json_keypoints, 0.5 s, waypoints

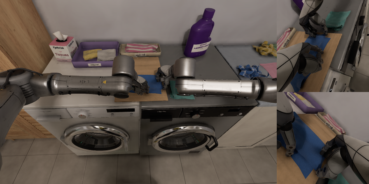R 651 -127 27, 6 3 -100, 95 29 7, 43, tips 14 21 135, 25 81 136, 7 80 135, -11 81 131. L 551 2 30, -16 12 -98, -81 55 20, 0, tips 27 -85 102, 31 -119 131, 5 -44 70, -11 -41 63. Base. Head 0 49. Camera 134 -1 552, 66 0 -76, 0 -100 0
{"right": {"points": [643.6, -130.1, 146.7, 621.0, -136.3, 24.8, 681.5, -117.9, 29.1], "thumb": [13.7, 21.0, 134.5], "index": [24.8, 80.6, 135.5], "middle": [6.9, 80.5, 135.4], "ring": [-11.4, 80.8, 131.4]}, "left": {"points": [570.0, -12.0, 147.4, 542.6, 7.4, 31.8, 558.8, -3.7, 27.8], "thumb": [27.2, -85.4, 101.6], "index": [31.4, -119.1, 130.8], "middle": [5.4, -43.6, 70.1], "ring": [-10.6, -40.7, 63.3]}, "base": [0.0, 0.0, 0.000], "head": [0.000, 0.851]}

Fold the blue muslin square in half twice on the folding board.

{"right": {"points": [643.5, -130.1, 139.4, 620.8, -136.2, 17.5, 681.4, -117.8, 21.9], "thumb": [13.8, 21.1, 134.5], "index": [24.8, 80.7, 135.5], "middle": [6.8, 79.6, 135.3], "ring": [-11.4, 80.9, 131.4]}, "left": {"points": [570.2, -12.1, 147.3, 542.7, 7.4, 31.7, 558.9, -3.7, 27.7], "thumb": [27.3, -85.1, 101.8], "index": [31.3, -118.7, 131.3], "middle": [5.5, -43.4, 68.9], "ring": [-10.6, -40.7, 63.2]}, "base": [0.0, 0.1, 0.000]}
